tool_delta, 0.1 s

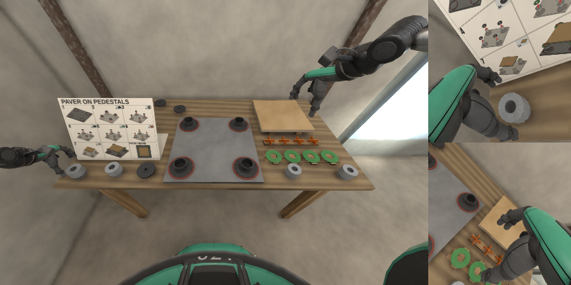R 290 264 405, 0 100 0, -18 0 98, 84, tips 15 -3 125, 24 96 126, 6 97 125, -10 40 66, -21 40 59. L -625 517 335, 0 100 0, 29 0 -96, 85, tips 15 3 125, 23 -96 126, 6 -96 125, -10 -40 66, -22 -39 60. Base. Head 0 45. Camera 589, 0 75 66, 100 0 0

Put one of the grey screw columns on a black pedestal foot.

R500500500t500500500i500500500m500500500r500500499l500500500 L500500515500500500501t500500500i500500500m500500500r500500500l500500500 B500500500
